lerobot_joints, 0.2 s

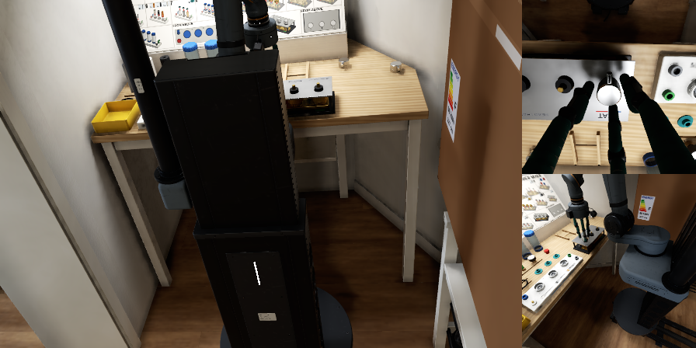R joints -14 24 6 132 -13 49 -66, 455 -4 923, 0 0 -100, -69 73 0, 48. Torso joints 709. Base. Camera -932 -225 1632, 78 17 -60, 10 -98 -15
{"j1.pos": -14.0, "j2.pos": 23.9, "j3.pos": 5.8, "j4.pos": 132.4, "j5.pos": -12.7, "j6.pos": 48.5, "j7.pos": -66.0, "grip.pos": 38, "t1.pos": 709.3, "forward.pos": 0.0, "left.pos": 0.0, "turn_left.pos": 0.0}

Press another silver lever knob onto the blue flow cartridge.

{"j1.pos": -14.0, "j2.pos": 23.9, "j3.pos": 5.7, "j4.pos": 132.3, "j5.pos": -12.8, "j6.pos": 48.8, "j7.pos": -66.1, "grip.pos": 38, "t1.pos": 709.3, "forward.pos": -0.2, "left.pos": 0.0, "turn_left.pos": 0.0}
